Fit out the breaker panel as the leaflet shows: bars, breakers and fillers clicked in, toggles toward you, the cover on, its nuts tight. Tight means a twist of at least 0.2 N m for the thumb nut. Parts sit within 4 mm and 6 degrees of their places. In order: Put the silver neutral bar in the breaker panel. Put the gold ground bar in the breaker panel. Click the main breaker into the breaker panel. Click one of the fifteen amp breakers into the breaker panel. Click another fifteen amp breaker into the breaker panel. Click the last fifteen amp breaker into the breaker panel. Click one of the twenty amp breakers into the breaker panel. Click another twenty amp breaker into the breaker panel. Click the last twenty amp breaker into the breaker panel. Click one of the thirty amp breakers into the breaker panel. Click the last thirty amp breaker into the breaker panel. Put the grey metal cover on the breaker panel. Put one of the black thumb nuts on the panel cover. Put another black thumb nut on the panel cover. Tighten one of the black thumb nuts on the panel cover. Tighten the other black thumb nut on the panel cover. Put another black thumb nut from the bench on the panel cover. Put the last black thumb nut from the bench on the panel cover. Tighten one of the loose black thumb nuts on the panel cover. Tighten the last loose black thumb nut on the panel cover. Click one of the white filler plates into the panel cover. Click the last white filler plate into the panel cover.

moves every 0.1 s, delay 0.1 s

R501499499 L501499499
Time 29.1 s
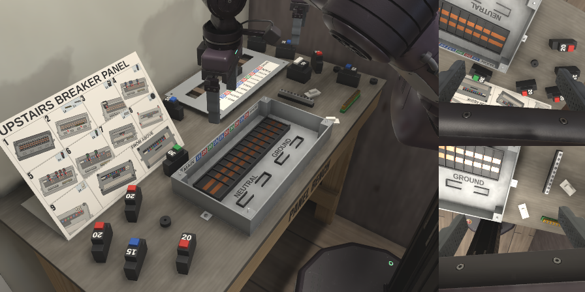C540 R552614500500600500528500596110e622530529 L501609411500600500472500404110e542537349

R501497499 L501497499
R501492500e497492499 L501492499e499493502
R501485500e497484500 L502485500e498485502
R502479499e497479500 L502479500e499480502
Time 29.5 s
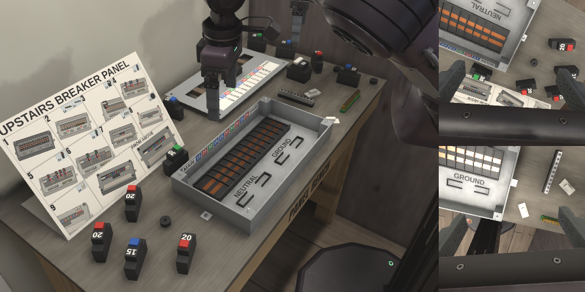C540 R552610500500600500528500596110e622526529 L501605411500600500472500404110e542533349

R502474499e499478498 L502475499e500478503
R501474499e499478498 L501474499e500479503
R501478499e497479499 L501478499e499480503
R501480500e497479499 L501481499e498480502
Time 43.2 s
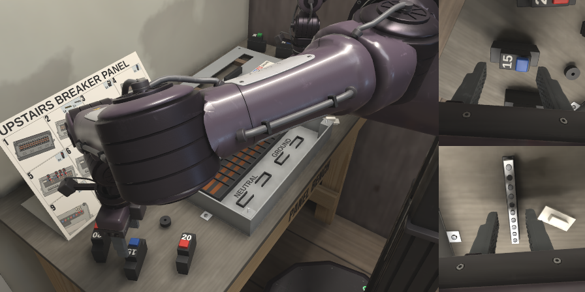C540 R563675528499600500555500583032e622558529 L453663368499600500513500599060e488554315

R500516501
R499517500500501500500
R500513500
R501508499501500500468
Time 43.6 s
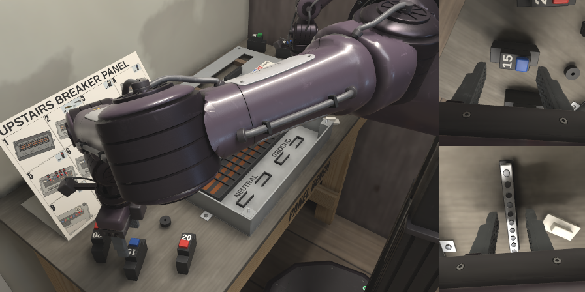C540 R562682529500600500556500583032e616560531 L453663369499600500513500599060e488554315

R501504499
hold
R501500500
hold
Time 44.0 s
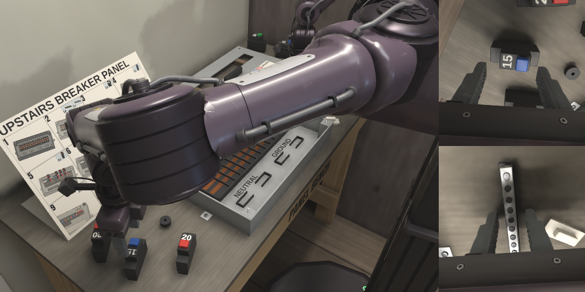C540 R563684529500600501556500583032e616561531 L453663368499600500513500599060e488554315

hold
hold
hold
hold
R501493499
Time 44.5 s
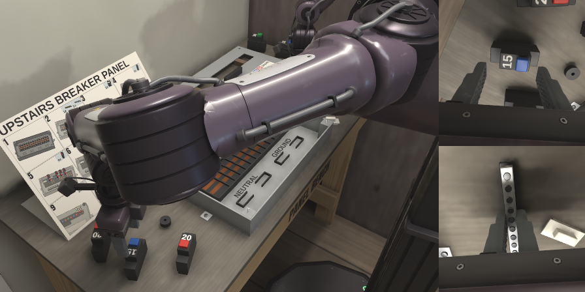C540 R563684529500600500556500583011e616561531 L453663368499600500513500599060e488554315

R501485499
R501472498500498501500
R501461496500495500500
R498461490500490500500
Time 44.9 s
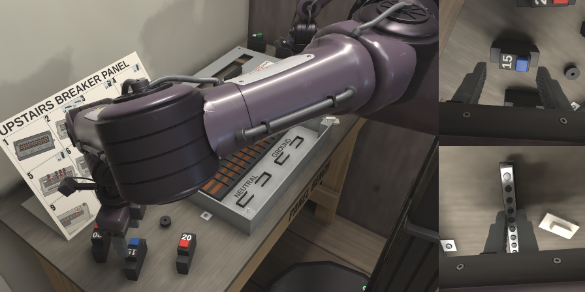C540 R563675529499600500554500584011e623558529 L453663369499600500513500599060e488554315

R493467482500484500500
R486473468500480499500
R481478457500479499500
R480486452500479500500
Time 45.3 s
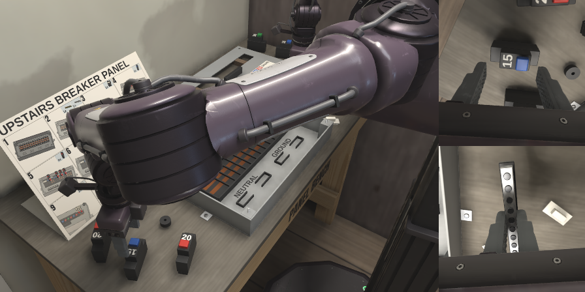C540 R560662521499600500535500594011e624557529 L453662368499600500513500599060e488554315

R481493451500478500500e461500509
R481498450500478500500
R480500450499478500500
R482502450499478500500
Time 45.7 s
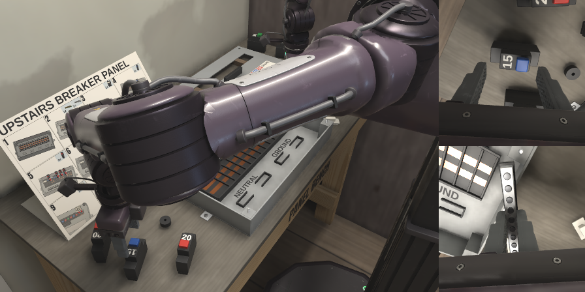C540 R550659500499600501503499600011e609557532 L453663368499600500513500599060e488554315

R483502451500479500500
R483502451500479500500
R482502452500478500500e440506487
R481504452500478500500e438505479
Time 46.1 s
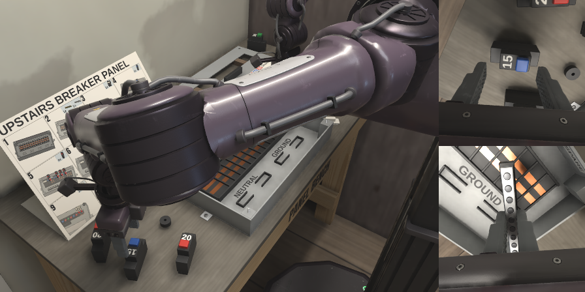C540 R541660475500600500466500594011e577562529 L453663368499600500513500599060e488554315

R479504451500478500500
R480504450499478500500
R481504451499479501500
R481506453500480501500
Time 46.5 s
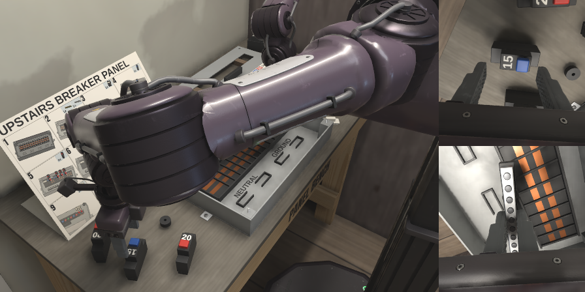C540 R532662454500600500437500577011e553566515 L453663368499600500513500599060e488554315

R481509454500481500500e460509459
R482516455499487500500e467512458
R484521458499493501500e475517459
R489524468500497501500e484518468
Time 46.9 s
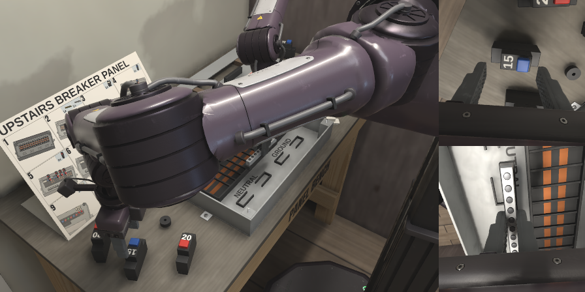C540 R523668433500600500420500560011e538572497 L453663368499600500513500599060e488554315

R494523479e491516476
R498518489e496511486
R500511496
R501505500
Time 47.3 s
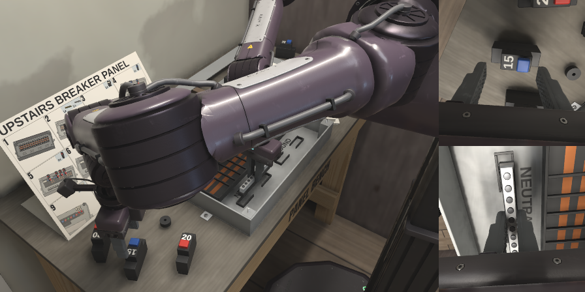C540 R520677425500600500419500559011e536576490 L453663368500600500513500599060e488554315

hold
hold
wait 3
R502500502
hold
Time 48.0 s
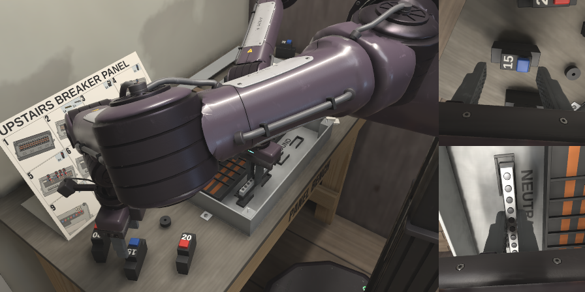C540 R520678425500600500419500559011e536577490 L453663368500600500513500599060e488554315

hold
hold
R502500499
R502502498500499500500
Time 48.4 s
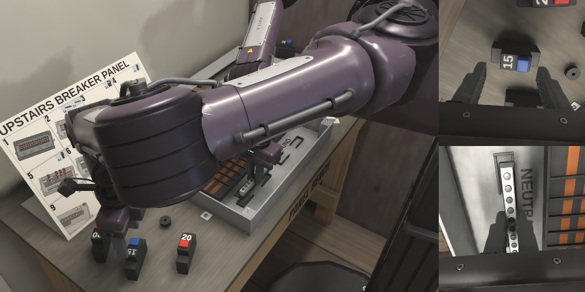C540 R520678425500600500419500559011e536577490 L453663368500600500513500599060e488554315

R502503497
R501504497
R502506499
R503507500
